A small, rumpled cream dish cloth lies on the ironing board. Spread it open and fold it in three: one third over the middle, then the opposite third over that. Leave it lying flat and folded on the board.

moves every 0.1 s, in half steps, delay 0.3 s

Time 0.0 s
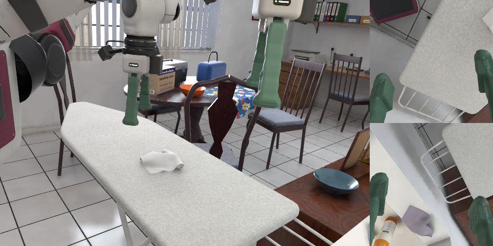C520 R528523346500600500511500599100e482488312 L479552400500600500511500599100e442479443

hold
R500496500 L500496500
R500486500e500486500 L500486500e500486500
R500472500e501474498 L500472500e501470498
R500462500e500462500 L498462499e500460500
R498452499e497452500 L498452499e497460500
R498444499e496448499 L498446499e496458502
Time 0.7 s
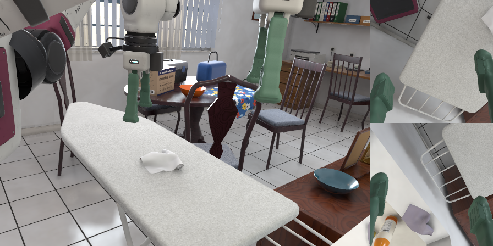C520 R528521347500600500511500599100e482486312 L479550400500600500511500599100e442477443

R500448500e497452500 L500450500e497456500
R502454501e497454500 L500454500e500456500
R502458501e500456500 L500458500e500456500
R502456501e500458500 L500458500e500456500
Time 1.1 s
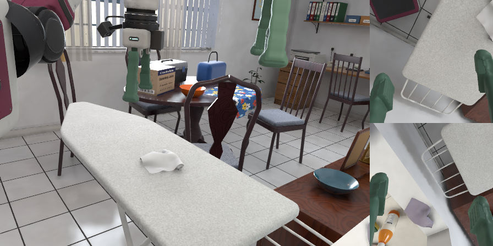C520 R528510346500600500511500599100e482476312 L479539400500600500511500599100e442468443

R502456501e500456500 L500456500e500456500
R500454500e500456500 L500454500e498456499
R500454500e500456500 L500456500e500456500
R500456500e500456500 L498456499e500456500
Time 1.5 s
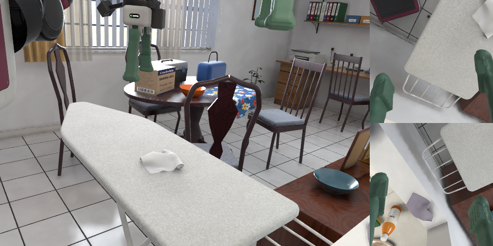C520 R528499346500600500511500599100e482463312 L479528400500600500511500599100e442456443

R502462501e502460501 L498462499e501456498
R502472501e504470501 L500472500e504460498
R503486500 L500486500e502476497
R501496498 Le501494498
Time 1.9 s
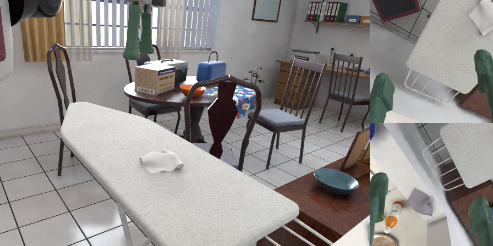C520 R528490346500600500511500599100e482456312 L479519400500600500511500599100e442448443

hold
hold
L500498500
hold
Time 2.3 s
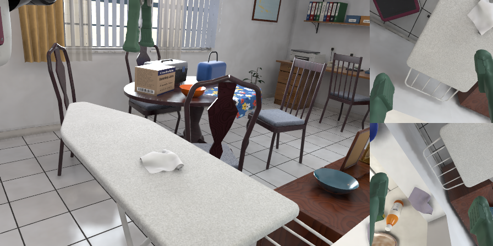C520 R528488346500600500511500599100e482451313 L479517400500600500511500599100e442443443

L500498500500472500500
L500500500500430500500
L501500498500406500500
L500500500500400500494
L511514511498418499500
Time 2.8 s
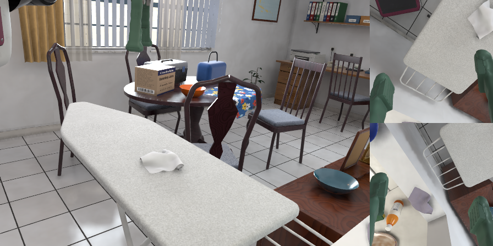C520 R528488346500600500511500599100e482452313 L479517400500600500495500600100e442443443

L531538529495446494488
L541552542494462491500
L541558549496466492490
L538560549498466493500e504588538
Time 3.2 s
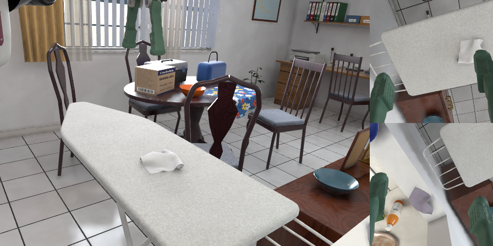C520 R528487346500600500511500599100e482452313 L481519402501600499435501576096e443445444

L536560545498466493493e500580530
L530560546499466494500e495550516
L525562547501466496493e491556516
L519566545501466496500e491580516
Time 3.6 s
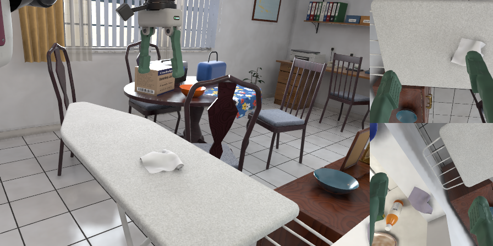C520 R528488347500600500511500599100e482452313 L490532412507600496417508555081e445464455

L516570548501466498493
L515572549500466500500
L512574547500466500494
L506576545502464501500
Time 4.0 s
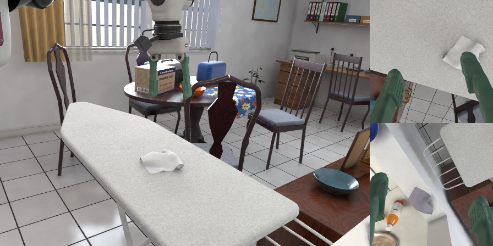C520 R528487346500600500511500599100e482452313 L495547422511599498406511531070e443479459

L500576540500466503494
L495578539502466504500
L492580537502466504494
L489582534501466506500
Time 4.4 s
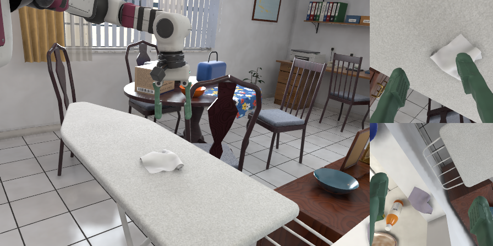C520 R528488347500600500511500599100e482451313 L497564433510600500401510504060e439498459

L483584532502466507494
L478584529501466508500
L472586527503468510500
L478562516502476507500
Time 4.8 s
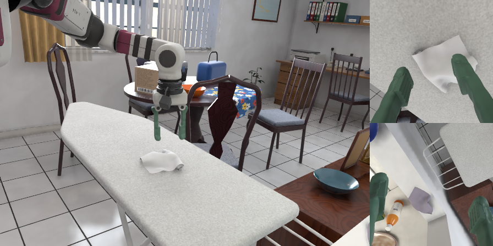C520 R528488346500600500511500599100e482451313 L495582441505600502403505478049e436514456

L491526506
hold
hold
hold
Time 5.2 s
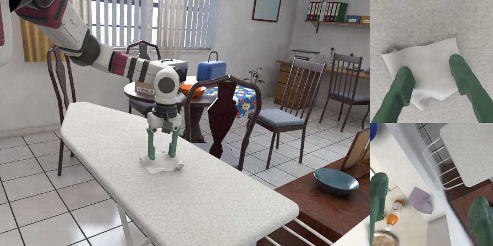C520 R528488347500600500511500599100e482451313 L490598445499600503409500458045e434525450

L500502500
L500518500
L500534500
L500540500
L500538500
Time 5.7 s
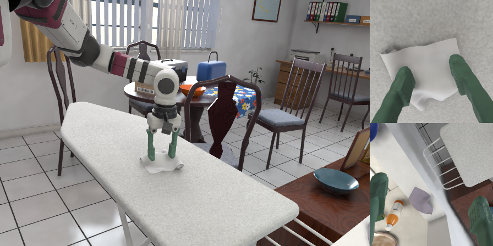C520 R528488346500600500511500599100e482451313 L490598446499600503409500458045e434526450

L500524497
L496508495
L487506480
L478506463497500500500
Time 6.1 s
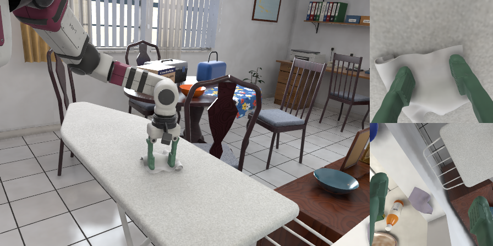C520 R528488346500600500511500599100e482451313 L490606446499600503409500458045e434531446

L471506453
L468506450497498500500
L469506448
L468506450496500499500
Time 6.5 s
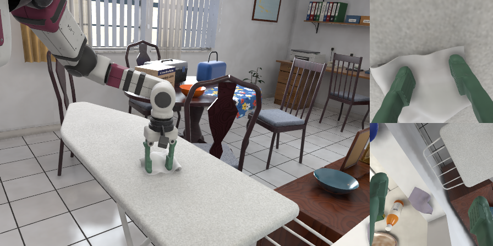C520 R528488346500600500511500599100e482451313 L488606442499600503409500459045e432532446

L469506451
L472506454
L480498470
L494488491498498499497
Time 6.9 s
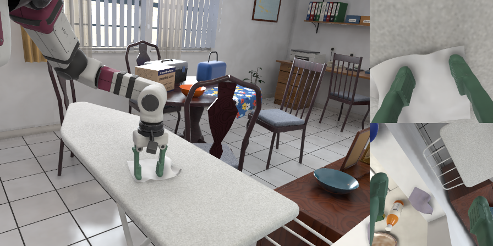C520 R528488346500600500511500599100e482451313 L482606431500600501409500459045e426534444

L521476521498500499500
L545468547497500500491
L558474559
L560486563500500500479
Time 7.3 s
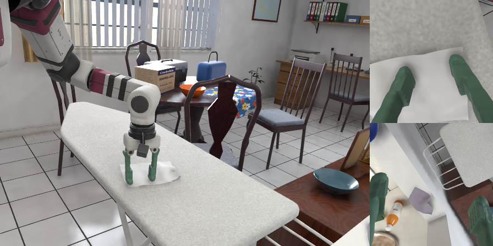C520 R528488346500600500511500599100e482451313 L478605425500600500409500458045e423535443

L560494563
L556496558
L534496534
L510498510501500498500
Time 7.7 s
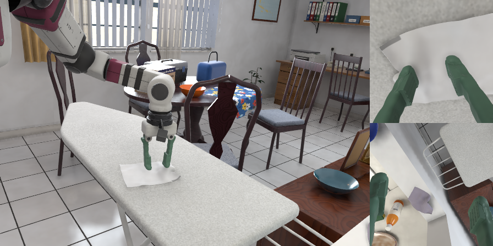C520 R528487347500600500511500599100e482451313 L489600437500600499409499458033e433530447

hold
hold
hold
hold
